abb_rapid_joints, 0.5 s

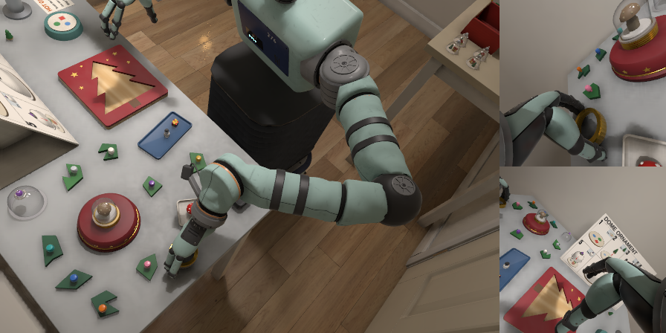R joints 132 72 -66 132 -129 117 -129, 459 -111 198, 0 0 -100, 100 0 0, 81, tips 13 -10 103, 18 89 104, 3 90 105. L joints 96 83 -73 113 84 -87 106, 615 295 15, 0 0 -100, -94 -34 0, 69, tips 13 2 105, 18 -80 105, 3 -79 105. Torso joints 77. Base. Camera 754 443 725, -45 -26 -85, -74 64 20
T_ROB_R: MoveAbsJ [131.9,71.7,-66.2,131.8,-129.1,116.8,-129.0], vmax, fine, tool0;
T_ROB_R: g_MoveTo 80.6;
T_ROB_R: Set_thumb [12.6,-10.3,103.3];
T_ROB_R: Set_index [17.8,89.0,104.3];
T_ROB_R: Set_middle [3.4,89.6,105.3];
T_ROB_L: MoveAbsJ [95.7,83.4,-73.3,113.4,83.5,-86.7,105.8], vmax, fine, tool0;
T_ROB_L: g_MoveTo 68.6;
T_ROB_L: Set_thumb [12.7,1.6,104.6];
T_ROB_L: Set_index [17.5,-79.7,105.1];
T_ROB_L: Set_middle [3.2,-79.4,105.3];
Set_torso [76.5];
Set_base [0.0,0.0,0.0];

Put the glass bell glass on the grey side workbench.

T_ROB_L: MoveAbsJ [98.3,85.9,-69.3,111.6,90.2,-82.8,89.1], vmax, fine, tool0;
T_ROB_L: g_MoveTo 57.6;
T_ROB_L: Set_thumb [12.8,-6.0,105.1];
T_ROB_L: Set_index [17.5,-73.4,105.6];
T_ROB_L: Set_middle [3.3,-76.1,105.3];
